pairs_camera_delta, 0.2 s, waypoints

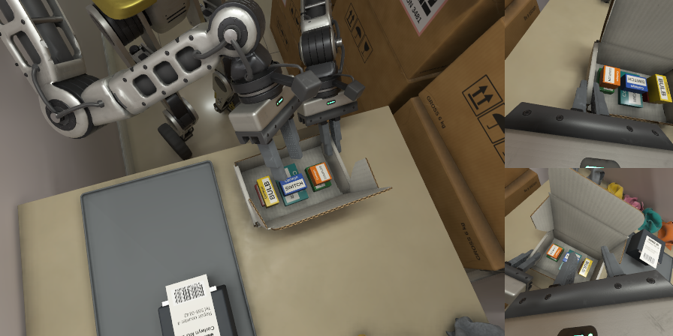R 56 -10 459, 35 78 52, -53 63 -57, 45. L 173 -43 622, 25 87 42, -94 31 -10, 9. Base. Camera 642, 1 -27 -96

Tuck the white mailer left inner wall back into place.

R: position x=+0 y=+0 z=-16 rotation rx=-0.5 ry=-9.1 rz=-3.0 grip=+9 | L: position x=+0 y=+0 z=+0 rotation rx=+0.0 ry=+0.3 rz=+0.7 grip=-1 | base forward=+0 left=+0 turn_left=+0.0
